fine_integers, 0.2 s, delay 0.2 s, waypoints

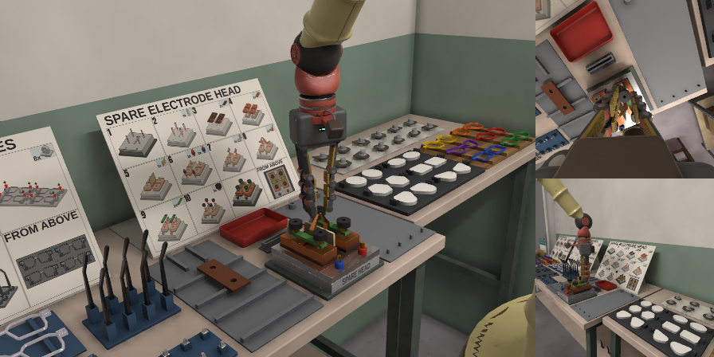R 625 78 927, 0 0 -100, 1 -100 0, 23. Base. Camera -192 401 1342, 89 -25 -38, -29 -96 -5
62526,7807,92671,31406,169,-3,2287,0,0,0

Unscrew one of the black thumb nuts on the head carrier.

62469,7815,92659,31248,3034,-24,3204,64,-56,0
